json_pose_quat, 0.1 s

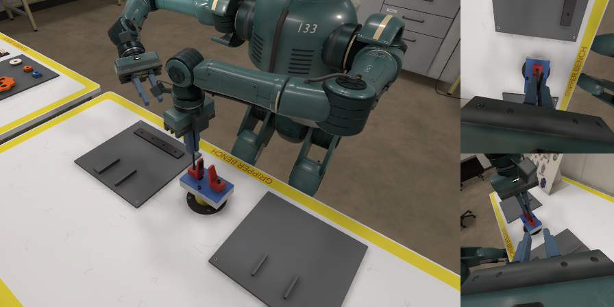R 398 -204 1021, 34 80 -50, 92 -39 0, 25. L 429 -45 963, 0 0 -100, -99 12 0, 4. Base. Camera 825 345 1459, -60 -42 -68, -59 80 3
{"right": {"position": [0.398, -0.204, 1.021], "rotation": [0.277, -0.722, -0.479, -0.416], "gripper": 0.025}, "left": {"position": [0.429, -0.045, 0.963], "rotation": [0.000, -0.663, 0.748, 0.002], "gripper": 0.004}, "base": [0.000, 0.000, 0.000]}

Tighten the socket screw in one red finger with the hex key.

{"left": {"position": [0.429, -0.045, 0.960], "rotation": [0.000, -0.642, 0.767, 0.002], "gripper": 0.000}}
